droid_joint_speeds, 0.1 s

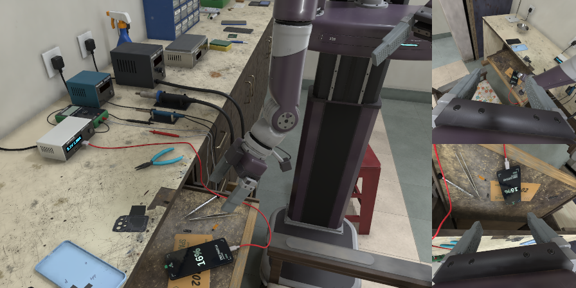R joints -1 47 60 66 67 -32 -9, 458 -291 914, 32 -48 -82, 86 52 3, 94. L joints -12 -5 42 118 -48 -37 -154, 444 4 1240, 59 -58 -56, -67 -74 6, 94. Torso joints 909. Camera 988 -151 1437, -78 -23 -58, -27 96 -1

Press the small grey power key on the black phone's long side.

[-0.01, 0.89, -0.49, -0.51, 0.23, 0.10, -0.41, 0.00, 0.00, -0.01, 0.00, 0.00, 0.00, 0.00, 0.00, 0.00, 0.001]
